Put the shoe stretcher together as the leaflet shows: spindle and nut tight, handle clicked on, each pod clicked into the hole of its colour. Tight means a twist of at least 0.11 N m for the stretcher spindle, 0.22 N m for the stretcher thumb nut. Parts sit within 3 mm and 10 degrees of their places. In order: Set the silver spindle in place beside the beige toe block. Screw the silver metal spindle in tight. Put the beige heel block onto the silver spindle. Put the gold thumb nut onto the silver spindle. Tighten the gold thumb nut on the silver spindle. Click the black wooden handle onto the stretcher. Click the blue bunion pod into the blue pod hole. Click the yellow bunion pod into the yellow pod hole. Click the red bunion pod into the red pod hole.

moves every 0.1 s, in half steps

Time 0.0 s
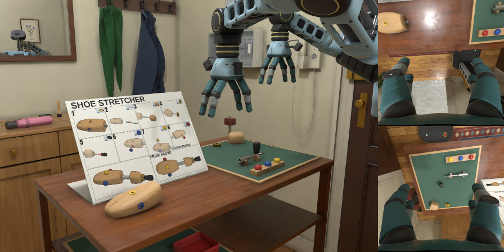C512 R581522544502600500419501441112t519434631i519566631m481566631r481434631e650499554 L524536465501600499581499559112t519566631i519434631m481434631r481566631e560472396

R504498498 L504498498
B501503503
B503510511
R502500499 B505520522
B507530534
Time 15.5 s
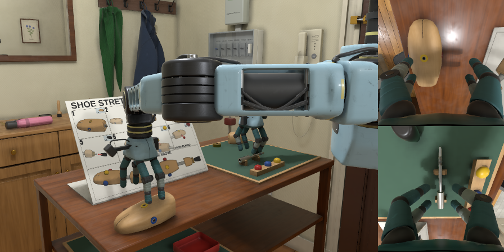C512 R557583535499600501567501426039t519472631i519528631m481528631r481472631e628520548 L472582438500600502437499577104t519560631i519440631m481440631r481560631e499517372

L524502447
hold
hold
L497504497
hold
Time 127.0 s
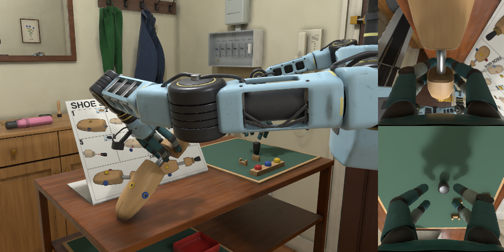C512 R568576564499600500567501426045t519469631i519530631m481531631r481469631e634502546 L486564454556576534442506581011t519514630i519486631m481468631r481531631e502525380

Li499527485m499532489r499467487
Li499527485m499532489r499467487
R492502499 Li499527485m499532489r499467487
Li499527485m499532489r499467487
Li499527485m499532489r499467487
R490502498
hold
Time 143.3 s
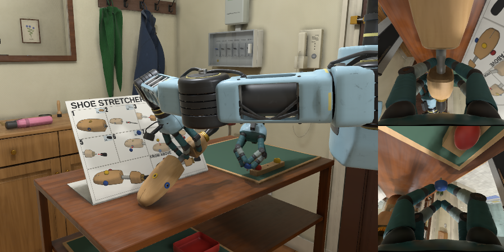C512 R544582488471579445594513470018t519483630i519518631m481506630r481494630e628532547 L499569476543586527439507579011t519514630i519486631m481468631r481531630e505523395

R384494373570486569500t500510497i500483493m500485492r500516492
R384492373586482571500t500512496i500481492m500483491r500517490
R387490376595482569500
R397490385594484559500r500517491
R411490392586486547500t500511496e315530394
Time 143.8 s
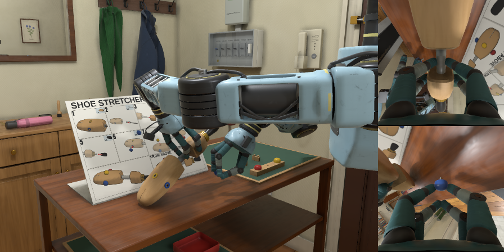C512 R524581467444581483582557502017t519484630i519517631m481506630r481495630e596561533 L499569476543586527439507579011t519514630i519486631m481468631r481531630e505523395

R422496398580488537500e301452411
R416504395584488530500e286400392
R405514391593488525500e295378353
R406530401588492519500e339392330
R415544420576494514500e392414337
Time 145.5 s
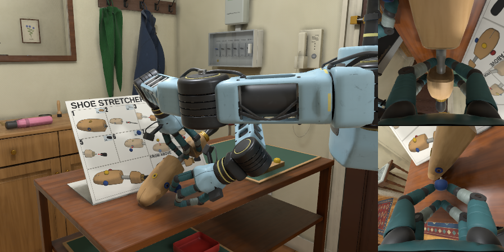C512 R496588443426557535565550557019t519483631i519518631m481506630r481494631e548537495 L499569476543586527439506579011t519514630i519486631m481468631r481531630e505523395

hold
hold
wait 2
R493502501
R489504499e496490493
R484504500500502500500e494484490
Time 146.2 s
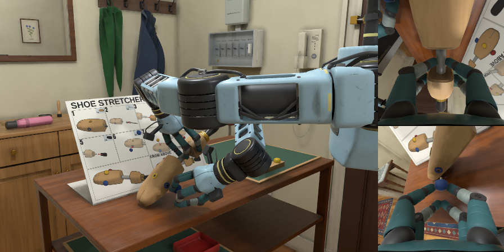C512 R496588443426557535565550557019t519483631i519518631m481506630r481494631e548536495 L499569476543586527439506579011t519514630i519486631m481468631r481531630e505523395

R484504500e494482490
R484502503e493480492
R484500506e495480497
R485502507e495480497
R488504511e494476500
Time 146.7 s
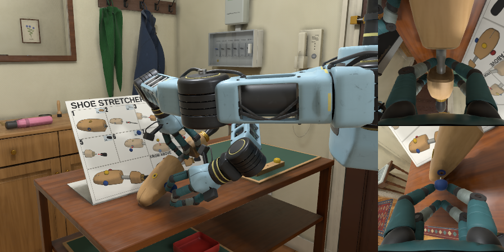C512 R493588444426557536566550556019t519483631i519518631m481506630r481494631e547533494 L499569476543586527439506579011t519514630i519486631m481468631r481531630e505523395

R489502509e494476500
R489502509e495478497
R491502508e495474497
R491504508e496476498
R491504508e495474494
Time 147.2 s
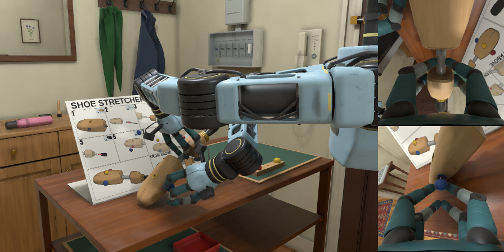C512 R491588445426557536566550556019t519483631i519518630m481506630r481494631e546529494 L499569476543586527439506579011t519514630i519486631m481468631r481531630e505523395

R489504509
R489504509
R489504509
R489504509
R491502508
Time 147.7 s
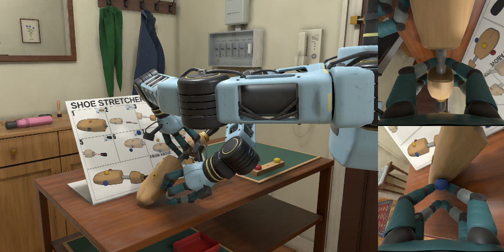C512 R489588447426557536566550556019t519483631i519518630m481506630r481494631e546527494 L499569476543586527439506579011t519514631i519487631m481468631r481531630e505523395

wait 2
Rt500506498i501489497m500491496r500509496
Rt500507498i501487496m500489495r500511495
Rt500509497i501485495m500487494r500513493
R496504501t500511496i501483493m500484492r500516491
Rt500512495i501481492m500483490r500517490
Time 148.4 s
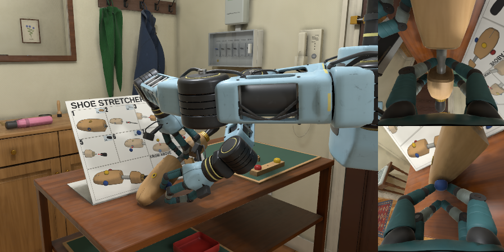C512 R489588448426557536566550556017t519483630i519517630m481506630r481495630e546527495 L499569476543586527439506579011t519514631i519487630m481468631r481531630e505523396

R495504504m500483491
R494504505t500511496
R492502507r500517491
R492502507
R492502507
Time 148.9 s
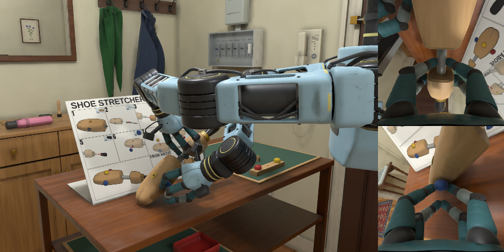C512 R488588448426557536566550556017t518484630i519517630m481505630r481495630e546527495 L499569476543586527439506579011t519515631i519487630m481468631r481531630e505523396

hold
hold
hold
R505502493
R511502485
R511502485 Lt500481491i500526485
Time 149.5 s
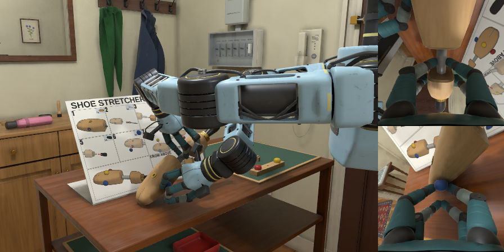C512 R489588448426557536566550556017t518484630i519517630m481505630r481495630e546527495 L499569476543586527440506579011t519514631i519487631m481468631r481531631e505523396

Rt500509497i500484494m500486493r500514493
Rt500505498i500490497m500492496r500509496
Ri500491497r500508496
Rt500506498i500489496m500490495r500510495
Rt500508497i500486495m500488494r500512494
Rt500509497i500485494m500486493r500514493
Rt500510497i500483493m500485492r500516492
Rt500511496i500481492m500483491r500517491
hold
R506500492t500505498i500490497m500491496r500509496
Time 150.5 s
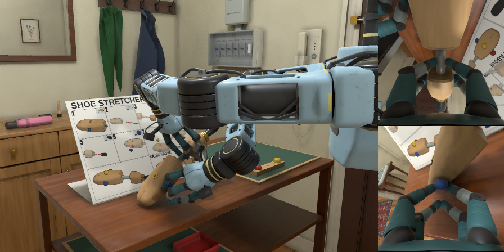C512 R490588447426557536566550556017t519484630i519517630m481506630r481495630e546527494 L499569476543586527439507579011t519513630i519486631m481468631r481531631e505523395

R520496480t500499500i500501500m500501500r500499500
R540484479489500499500t500498500i500502500m500502500r500498500e497478500
R561468494473502497500t500495500i500505500m500504500r500496500e502458533
R575462525449504494500t500487500i500513500m500519500r500480500e519452595
R582468558427506486500t500491501i500509501m500519501
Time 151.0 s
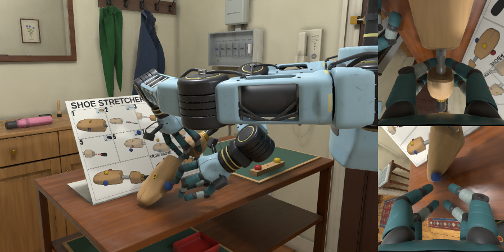C512 R501583446427563526567558547032t519476630i519524631m481516631r481484631e546522499 L499569476543586527439506579011t519513630i519486631m481468631r481531631e505523395

R581480581411510480500t500494501i500506500m500516500r500484500
R578488589403512473500m500508500r500492500
R572492586403516468500i500501500
R571494581405516461500
R568494578408518453500m500501500
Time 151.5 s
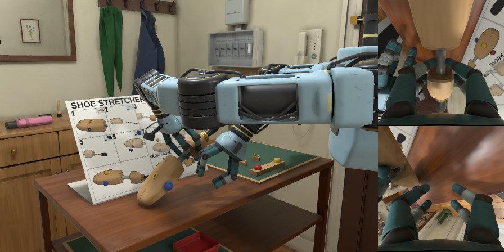C512 R517582462442580484581558500039t519472631i519528631m481527631r481473631e571523537 L499569476543586527439506579011t519513630i519486631m481468631r481531631e505523395

R567496577411518447500
R567496580415520442500 L495498497499512498500
R571496587421520436500 L495492491497532500500
R575494592432516443500 L498492483497560505500
R579492593449512457500 L502496475497590508500
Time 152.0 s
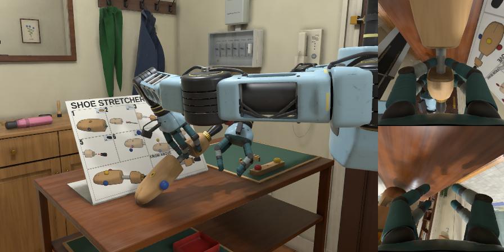C512 R533581478470578445594513467039t519472631i519528631m481528631r481472631e604523550 L499568474546587517455507589011t519513630i519486631m481468631r481531631e506523399

R583492592468506472500 L506504468498612513500
R590492591 L509510465498624515500
R593494591 L512514463500628516500
R594494590 L516518457503630516500
R590496591 L516518454506630516500t500483493i500528484
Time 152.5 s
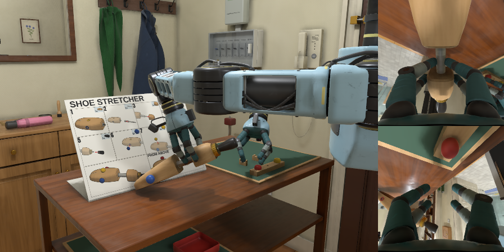C512 R552579497474574438593502464039t519472631i519528631m481528631r481472631e631520548 L502571466535592480538506592011t519513630i519486631m481468631r481531631e511520408

R586494590e597482466 L516518454509630513500e475468453
R584496591e617480443 L515520453511632512500e471462443
R587498591e609484439 L517520453511632509500e472460434
R586502587 L517524453512626508500e472470434
R575504577 L517526456514616504500
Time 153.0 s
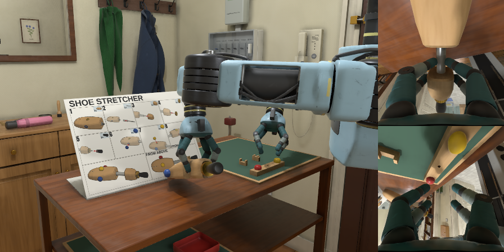C512 R570578515475574438593502464039t519472631i519528631m481528631r481472631e650517540 L506575458501595470596507527011t519513631i519486631m481468631r481531631e506515399

R560510562 L514530461511598501500
R542518545 L509530471510576499500
R525518529 L505524482506552498500
R513514515
hold
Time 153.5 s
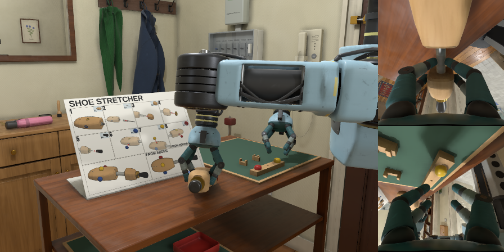C512 R578580523475574438594502465039t519472631i519528631m481528631r481472631e656515536 L508580453490597478598507483011t519513631i519486631m481468631r481531631e503515390

R500504503
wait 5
L498500501
hold
hold
R497518503t500502500i500497500m500497500r500503500
R497534503t500507499i500490498m500490498r500510498
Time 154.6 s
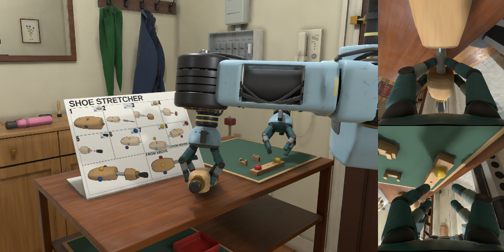C512 R578581523475575438594502465037t519473631i519527631m481527631r481473631e656515536 L508580453490597478598506483011t519513631i519486631m481468631r481531631e503516390

R498544504500498500500t500503499i500496499m500496499r500504499
R500542503t500508498i500489497m500489497r500511497
R498528501t500499501i500502501m500502501r500497501
R498516501t500498501
hold
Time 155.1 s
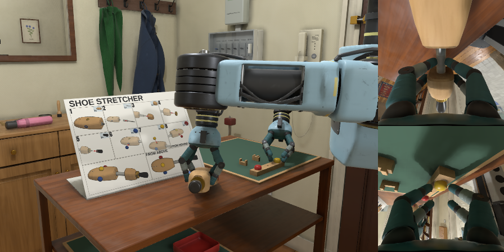C512 R578587523476574438594502466029t519477631i519522631m481522631r481477631e653516538 L508580453490597478598506483011t519513631i519486631m481468631r481531631e503515390

R497504500i500503501m500503501
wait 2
Rt500505500i500495500m500495500r500505500
hold
Rt500505500i500495500m500495500r500505500
Rt500505500i500495500m500495500r500505500
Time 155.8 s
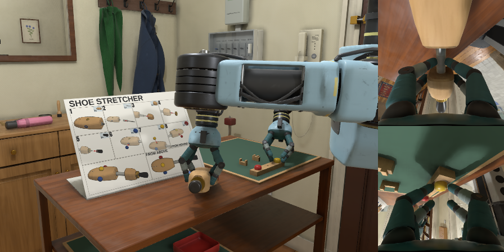C512 R578587523476574438594502466023t519480631i519520631m481520631r481480631e653516538 L508580453490597478598506483011t519513631i519486631m481468631r481531631e503516390

Rt500505500i500495500m500495500r500505500
Rt500500499i500499500m500495500r500505500
Rt500499500m500495500r500505500 Lt500482491
Ri500500499m500495500r500505500
Rm500495500r500505500
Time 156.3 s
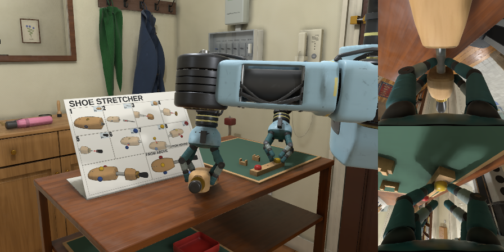C512 R578587523476574438594502465022t519480631i519519631m481513631r481487631e653516538 L508580453490597478598506483011t519513631i519486631m481468631r481531631e503516390

Rm500495500r500505500
Rm500495500r500505500
Rm500495500r500505500
Rm500495500r500505500
Rt500506498i500493498m500494497r500506497
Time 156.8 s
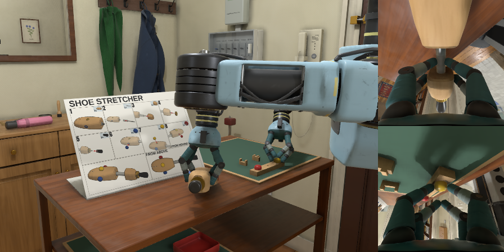C512 R578587523476574438594502465023t519480632i519519631m481507631r481492631e653516538 L508580453490597478598506483011t519513630i519486631m481468631r481531631e503516390

Rt500511496i500485495m500487493r500513493
Rt500515494i500479492m500481489r500518489
Rt500514495m500482490
hold
Rr500517491
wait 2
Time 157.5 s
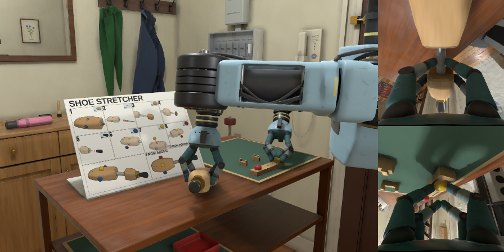C512 R578587524476574438594502465018t519483631i519517631m481505630r481495630e653516538 L508580453490597478598506483011t519513630i519486631m481468631r481531631e503515390

R496480498
R490456495e531498475
R473424484494498500500e525500480
R451408471489496502500e508506493
R414416453480492504500
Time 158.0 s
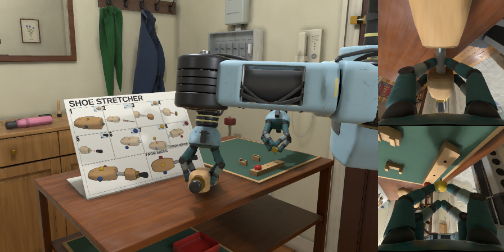C512 R575577521476573436594501466018t519483631i519517631m481505630r481495630e654516537 L508580453490597478598506483011t519513630i519486631m481468631r481531631e503516390

R382436438476490505500
R362460427470488505500
R354478423468488506500
R352488422467488508500
R352492419467490508500
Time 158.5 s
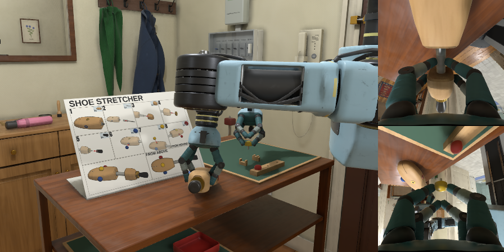C512 R547568506480557420597499475018t519483631i519517631m481505630r481495630e630519549 L508580453490597478598506483011t519513630i519486631m481468631r481531631e503516390

R352494419468490509500
R354498418471492509500
R365506421475494508500e379520492
R384516428481496506500
R418530442
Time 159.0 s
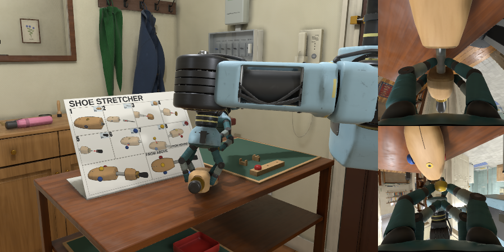C512 R520568490484540410598499482018t519483631i519517631m481505630r481495630e599524549 L508580453490597478598506483011t519513630i519486631m481468631r481531631e503516390

R449538460494502502500
R475532477
R488520489
hold
hold
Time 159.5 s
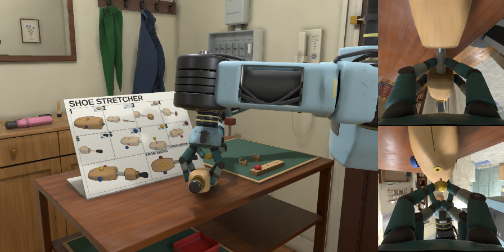C512 R516572486483539409598500481018t519483631i519517631m481505630r481495630e593527547 L508580453490597478598506483011t519513630i519486631m481468631r481531631e503516390

hold
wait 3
R494508500501500502500
R490510498500500503500
R489514496500502503500
R490516495500502503500
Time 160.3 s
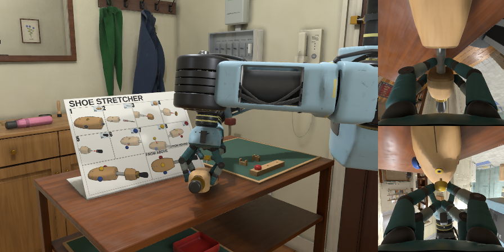C512 R515573486481538410598501480018t519483631i519517631m481505630r481495630e592528547 L508580453490597478598506483011t519513630i519486631m481468631r481531631e503516390

R492518494
R495518494
R495518494
R495516494
R495516494
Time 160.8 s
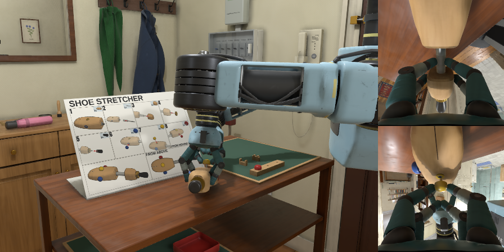C512 R515576485481538410598502480018t519483631i519517631m481505630r481495630e591529546 L508580453490597478598506483011t519513630i519486631m481468631r481531631e503516390

R495514494
R495514494
R495514494
R498516494 L497500500498500501500
R496514495
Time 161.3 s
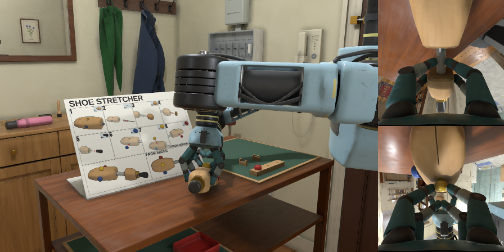C512 R514578484481538410598502480018t518483631i519517631m481505630r481495630e591530546 L508580453490597478598506483011t519513630i519486630m481468631r481531631e503516390

R496514495
R495514494500500500500
R495516494
R495516494
R497502500t500512496i500480491
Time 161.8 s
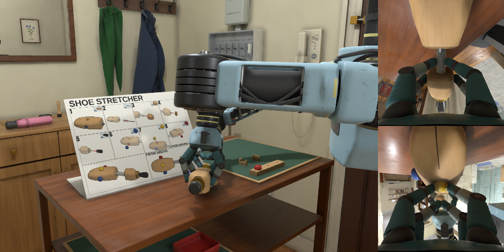C512 R514579483480538410598503480018t518483630i519517631m481505630r481495630e590531546 L508580453489597477598507483011t519513630i519486630m481468631r481531631e503516390

L496498501
hold
hold
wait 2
R497500503
R498496504
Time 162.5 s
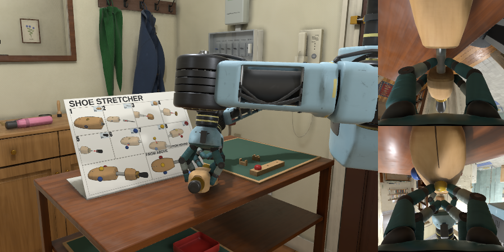C512 R514579483481538410598502480018t518483631i519517631m481505630r481495630e590531546 L508580453489597477598507483011t519513630i519487630m481468631r481531631e503516390

hold
hold
hold
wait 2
R506484522t500506498i500490496m500491496r500509496
R521472543504500499500t499500500i500499500m500501500r500501500
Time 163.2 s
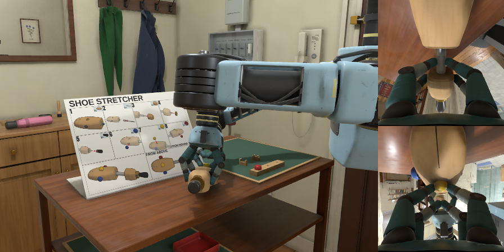C512 R515578484481538410598502480018t518482631i519517631m481505630r481494630e591530546 L508580453490597478598507483011t519514630i519487630m481468631r481531631e503516390

R562472562514504495500t500498500i500502500m500502500r500498500
R606488570529510491500t500490501i500512502m500512500r500488500 L499498498497496500500
R639504568543514486500t501487501i500515501m500520500r500480500 L500482497494482500500
R652514564552518484500t500492500i500510500m500519500r500481500 L502464493492466499500
R648520557551518485500t500496500i500505500 L498456494486444499500
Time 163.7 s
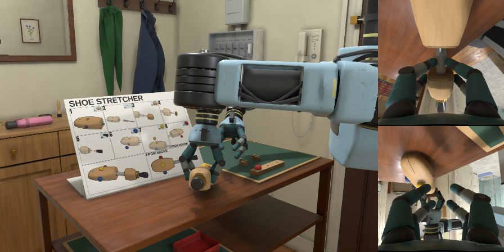C512 R535575497477557421596501473037t518473631i519526631m481522631r481478631e616522551 L509578452492596475599506490011t519513630i519487630m481468631r481531631e503515390

R634526550546516486500t500499500i500502500r500494500 L495462497483430499500e508472522
R605530541533510490500 L491482502483432499500e511474530
R572532530520506493500 L491500508486444499500i500526486e510482526
R540526518 L491508508492466499500e506488516
R516516510505500496500
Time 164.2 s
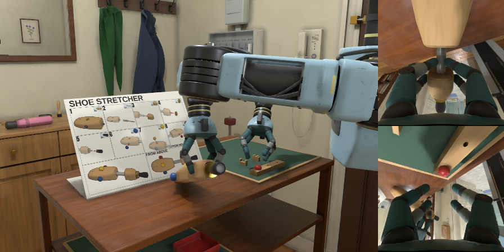C512 R556580505475574437594503465039t518472631i519528631m481528631r481473631e638519546 L508573452504593465596506528009t519513630i519488630m481468631r481531631e505512396

hold
hold
hold
R496518495t500501500i500499500
R495534494t500504499i500494499m500494499r500506499
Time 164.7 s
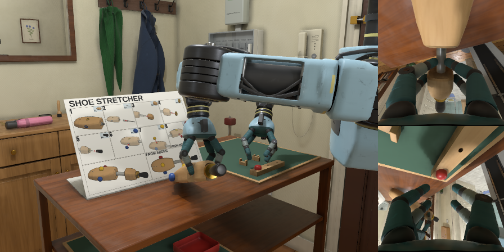C512 R557581506476575438594502465039t518472631i519528631m481528631r481473631e639519546 L508574452506593465595506532009t519513630i519487630m481468631r481531631e505512396

R495542491t500503500i500497500m500497500r500503500
R495538494t500505499i500493499m500493499r500507499
R496526498t500499500i500501500m500500501r500499500
R497514500t500500501i500501500r500499500
Rt500499501i500502501r500498501
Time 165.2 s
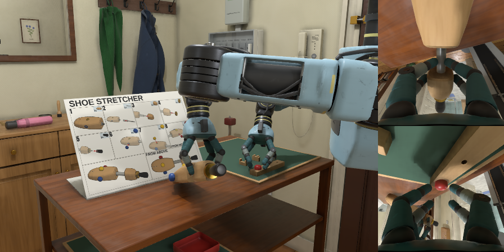C512 R557587505476575438594502465032t518475631i519524630m481524631r481476630e636520547 L508574452506593465595506532009t519513630i519487630m481468631r481530631e505512396

Rm500501500
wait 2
Rt500506500i500495500m500495500r500505500
hold
Rt500506500i500495500m500495500r500506500
Rt500506500i500495500m500495500r500505500
